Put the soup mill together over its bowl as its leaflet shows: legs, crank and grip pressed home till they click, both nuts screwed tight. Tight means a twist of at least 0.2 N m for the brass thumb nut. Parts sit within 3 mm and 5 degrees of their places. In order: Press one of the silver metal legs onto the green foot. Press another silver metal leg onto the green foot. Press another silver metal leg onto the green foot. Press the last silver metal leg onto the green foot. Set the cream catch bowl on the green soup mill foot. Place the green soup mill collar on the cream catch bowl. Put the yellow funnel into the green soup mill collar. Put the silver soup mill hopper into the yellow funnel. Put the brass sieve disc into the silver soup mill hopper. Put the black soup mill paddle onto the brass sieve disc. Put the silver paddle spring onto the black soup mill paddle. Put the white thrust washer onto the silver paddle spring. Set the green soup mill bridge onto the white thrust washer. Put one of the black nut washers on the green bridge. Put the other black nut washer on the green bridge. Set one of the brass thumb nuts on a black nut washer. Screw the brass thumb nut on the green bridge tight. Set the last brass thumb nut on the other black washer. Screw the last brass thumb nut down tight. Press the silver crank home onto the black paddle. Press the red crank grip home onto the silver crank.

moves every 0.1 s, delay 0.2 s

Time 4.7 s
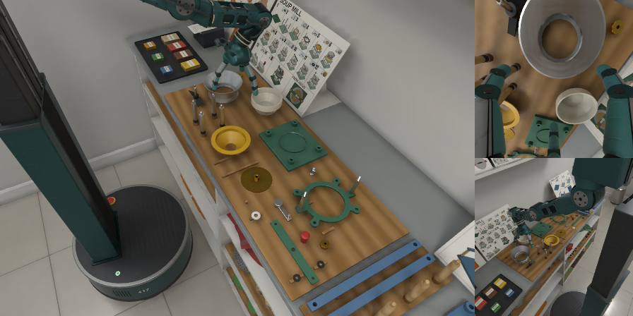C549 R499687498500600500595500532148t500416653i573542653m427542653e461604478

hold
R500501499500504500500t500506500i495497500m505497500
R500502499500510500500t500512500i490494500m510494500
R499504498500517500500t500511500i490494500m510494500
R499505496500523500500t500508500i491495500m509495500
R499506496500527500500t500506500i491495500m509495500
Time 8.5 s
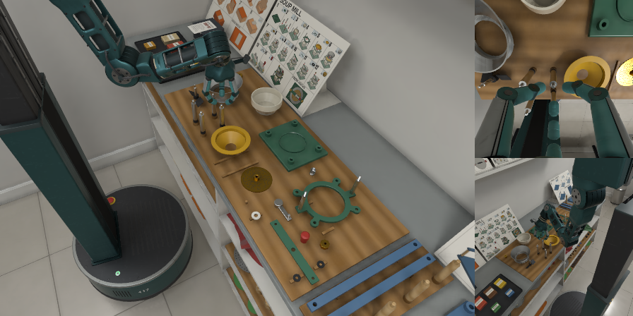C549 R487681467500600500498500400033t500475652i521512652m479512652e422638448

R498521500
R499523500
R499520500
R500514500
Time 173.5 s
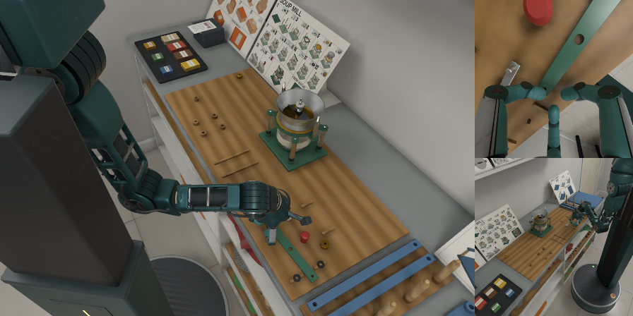C549 R521712367495600507419500441025t500478635i518510635m482510635e445664363

Rt500504501i496498501m503498501
Rt500504500i496498500m504498500
Rt500504500i496497500m504498500
Rt500499500i501500500m499500500
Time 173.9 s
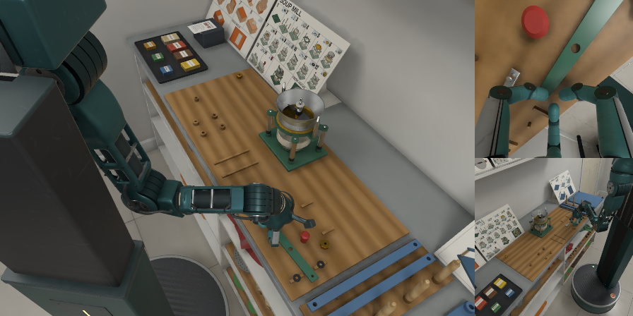C549 R523712365495600507418500443016t500483637i514508637m486508636e447664362

Rt500492500i508505500m492504500
Rt500486501i513508500m487507500
Rt500487500i513507500m488507500
hold
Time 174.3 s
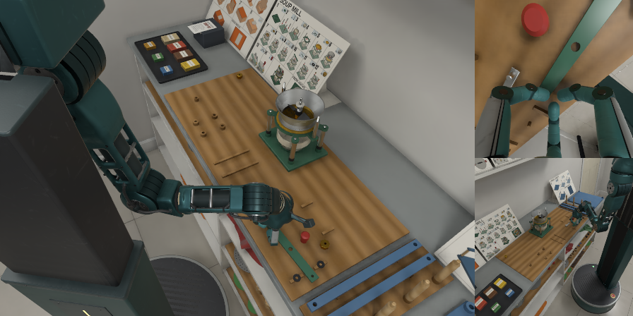C549 R523712365495600507418500443028t500476637i519511636m481511636e447664362

hold
hold
R500494500
R500485500
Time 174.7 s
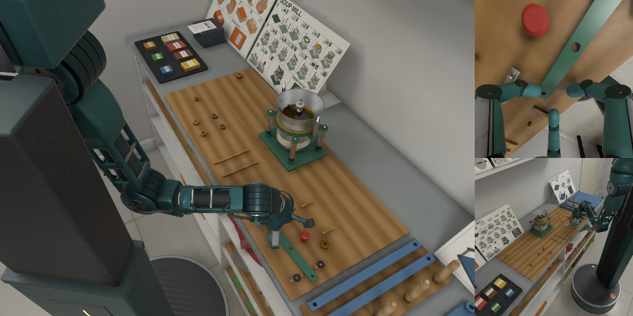C549 R523712365495600507418500443046t500468637i527516637m473515636e447664362

R500478500
R500476500
R500482500
R500492500
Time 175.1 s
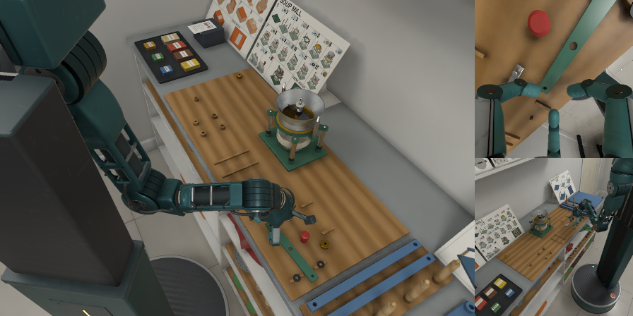C549 R523704365495600507418500443046t500468637i527516637m473515636e448663362

hold
hold
R507507496497500498500
R513515492494501496500
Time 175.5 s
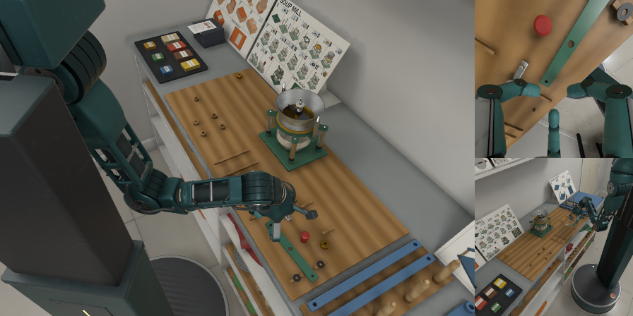C549 R523702365495600507418500443046t500468637i527516637m473515636e449663362

R511524493494501496500
R506529497
R502527499499500499500
R500519500
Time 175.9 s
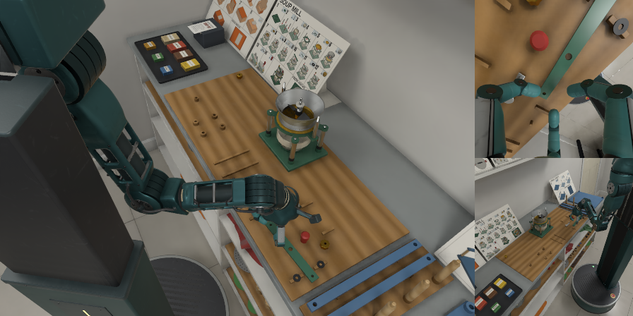C549 R527709362499600500418500443046t500468637i527516637m473516636e448663362

R499510500
hold
hold
R499500500t500501500i498499500m502499500
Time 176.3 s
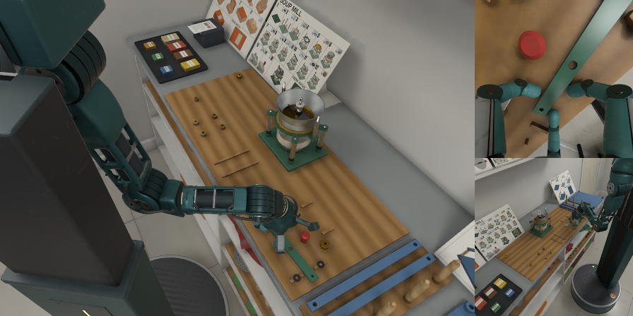C549 R527715362500600500418500443046t500469636i527515636m473515636e448664362

R499498500t500504500i496498500m504498500
R500497500
R500498500t500505500i496498500m504498500
Rt500504500i496498500m504498500
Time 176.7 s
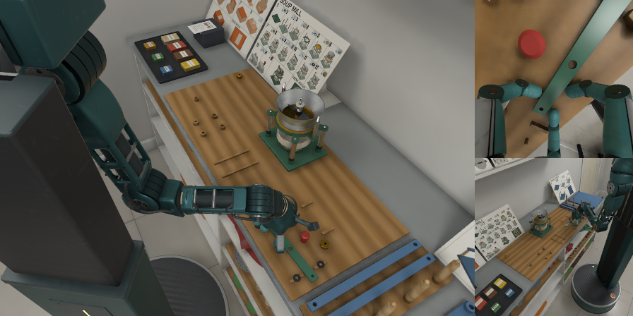C549 R527715362500600500418500443039t500472636i524514636m476514636e448664362

Rt500503500i496498500
Rt500498500i496498500m504498500
Ri496498500m499500500
Ri496498500
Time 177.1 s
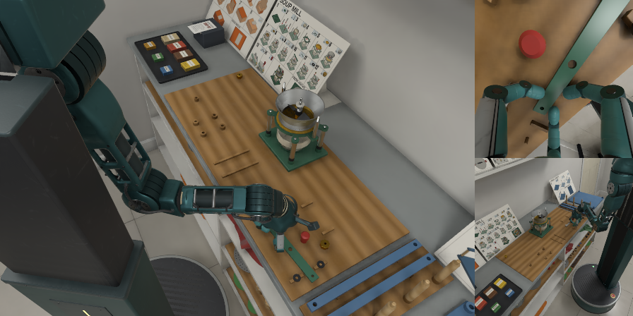C549 R527715362500600500418500443032t500474636i520512636m480512636e448664362

Ri496498500
Ri496497500
Ri495497500
hold
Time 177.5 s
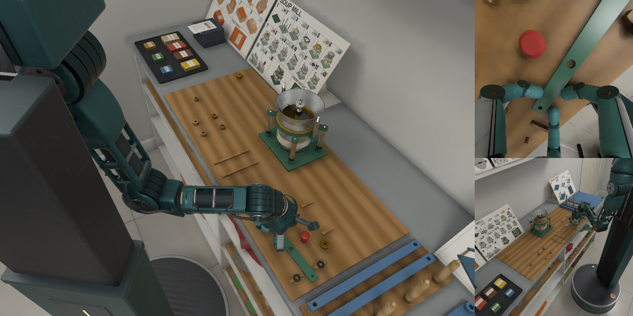C549 R527715362500600500418500443031t500472636i517510637m478512636e448664362

R500498500501500501500i495497499
R500495500503500502500i494497499
R501493499504500502500i494497499
R500493499504499503500i494497499
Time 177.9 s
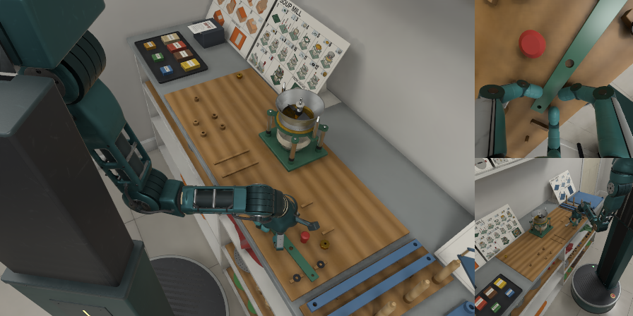C549 R527713362498600503418500443029t500471637i512507638m478513636e448663362

R494494498503496503500t500496500i494496498
R487496499502493502500i493496498
R482498505501493501500t500498500i498499498m501500500
R480500513501496500500t500502499i498499497m503498499
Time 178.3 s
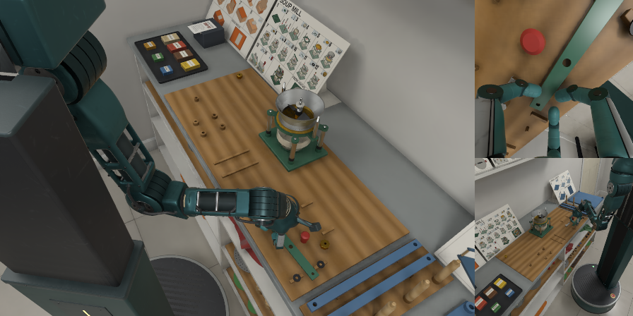C549 R525711362495600506421500439027t500468637i507504637m478513636e449663361

R482500518t500501499i498499500m502499500
R483500520500501500500t500504500m504498501
R484500521t500503500
R485501521500501500500t500502500m504498500
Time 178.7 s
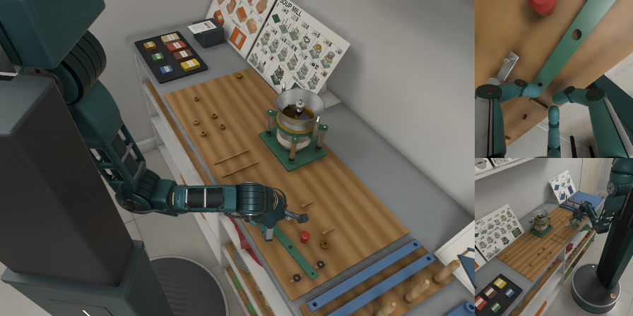C549 R516711369495600507422500437021t500470637i504503636m481511637e442665363

R489503516498501499500m505497500
R492505510497501498500m505497500
R496504504t500495501m504497500
Rm505497500
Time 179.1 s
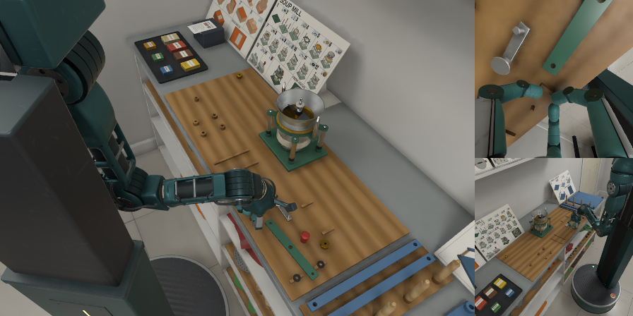C549 R512713375497600504422500438016t500471636i504502636m487508637e435665365

Rt500496501m505497500
Rm505497500
Rm505497499
R500500500t500509499i507504500m498501499
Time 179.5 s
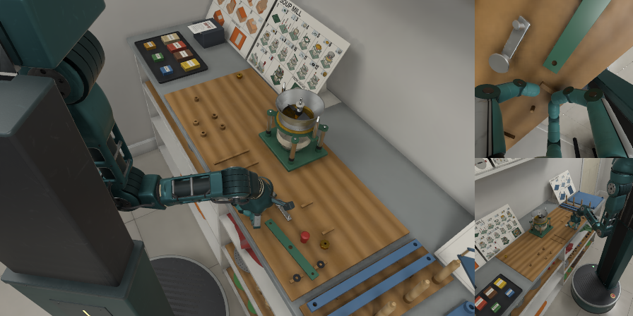C549 R512713375497600504422500438016t500467638i504503637m491505638e434665365

Rt500506499i518510499m485509499
Rt500500499i521512500m482511499
Rt500496501i516509500
Rt500497500
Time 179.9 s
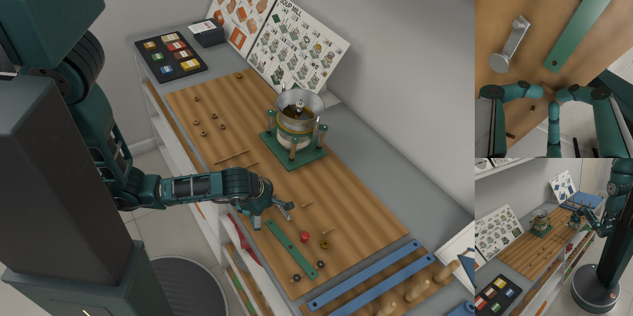C549 R512713375497600504422500438037t500471637i522513637m478513637e434665365

hold
hold
R500493500
R500484500
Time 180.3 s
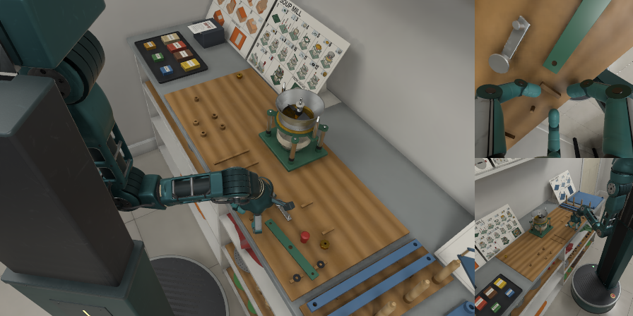C549 R512713375497600504422500438046t500469637i527516637m473515637e434665365

R500478500
R500476500
R500483500
R500493500
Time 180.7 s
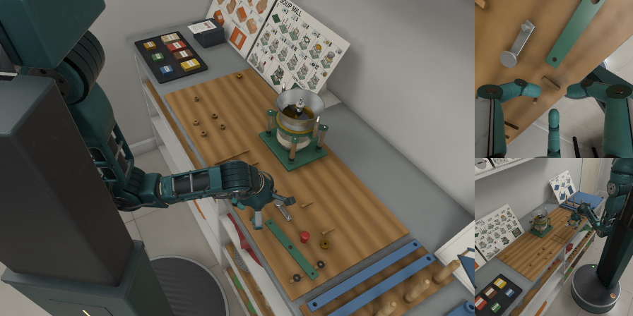C549 R512703375497600504422501438046t500469637i527516637m473515637e436665365

hold
hold
R508501494499501499500
R515502488
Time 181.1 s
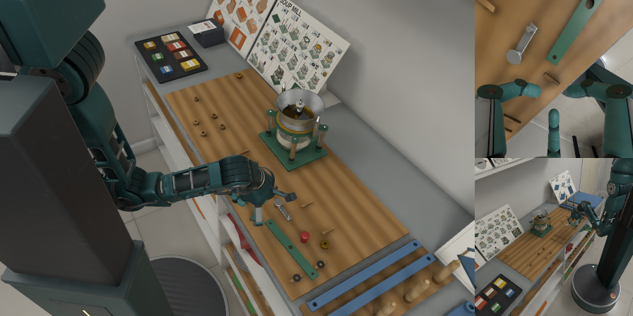C549 R512703375497600504422500438046t500469637i527516637m473515637e437665365

R520503484499502499500
R521503483498502499500
R522503483498503499500
R521504483498503498500
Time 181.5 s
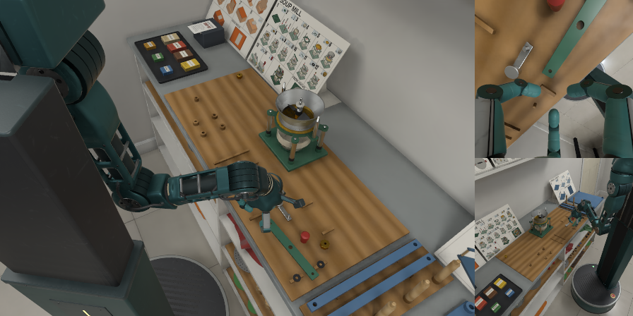C549 R520704368499600502420500440046t500469637i527516637m473515637e443665364

R519508485
R516512487499501499500
R510518492
R503522498
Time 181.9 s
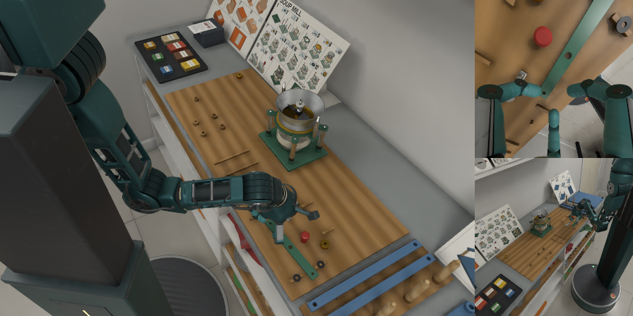C549 R527707362500600500418500442046t500469637i527516637m473515637e449663362

R499520501
R499513501
R500506500
hold
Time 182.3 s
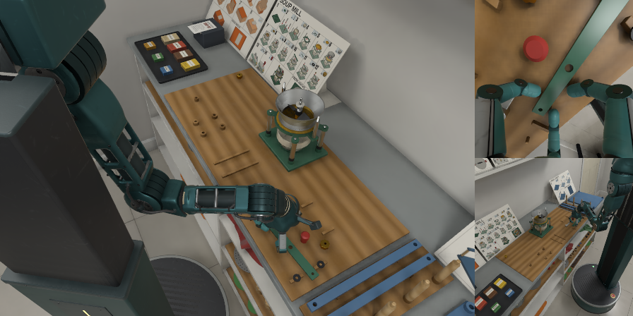C549 R528715362500600500418500443046t500469637i527516637m473515637e449663362

hold
Rt500503500i496498500m504498500
R500500500
R500499500t500504500i496498500m504498500
Rt500505500i496498500m504498500
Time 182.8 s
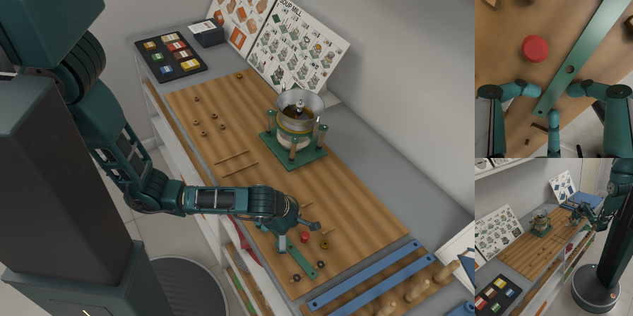C549 R528715362500600500418500443040t500471636i524514636m476514636e449663362

Ri496498500m504498500
Rt500503500i496498500m504498500
R500500500t500498500i496498500m504498500
Ri495497500m501500500
